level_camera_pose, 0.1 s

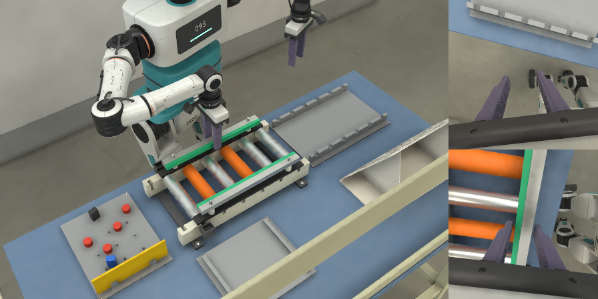R -63 1138 1083, 0 100 0, -55 0 83, 42. L 237 1089 1447, 0 100 0, -55 0 -83, 52. Base. Camera 1248, -2 74 68, 100 2 0
R484785521500600500445500583042 L559772612500600500445500417052 B500500500

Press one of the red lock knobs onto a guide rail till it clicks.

R484781521 L559772612500600500445500417051
